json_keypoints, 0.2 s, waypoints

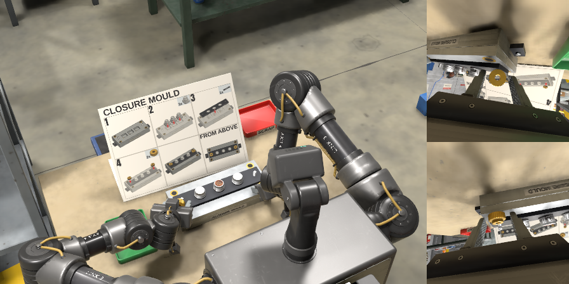R 481 -173 920, 70 4 -71, -5 100 0, 50. L 523 85 935, 70 -48 -53, 57 82 0, 50. Base. Camera -491 430 2299, 63 -29 -72, -44 -90 -3
{"right": {"points": [396.3, -177.6, 1004.8, 482.6, -208.3, 919.7, 479.0, -138.1, 919.7]}, "left": {"points": [439.0, 143.0, 998.2, 542.5, 113.8, 934.6, 502.7, 56.3, 934.6]}, "base": [0.0, 0.0, 0.000]}

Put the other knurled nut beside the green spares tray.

{"right": {"points": [396.6, -177.7, 1004.0, 482.9, -208.5, 918.9, 479.3, -138.2, 918.8]}, "left": {"points": [438.9, 143.0, 997.1, 542.4, 113.9, 933.3, 502.5, 56.4, 933.2]}}
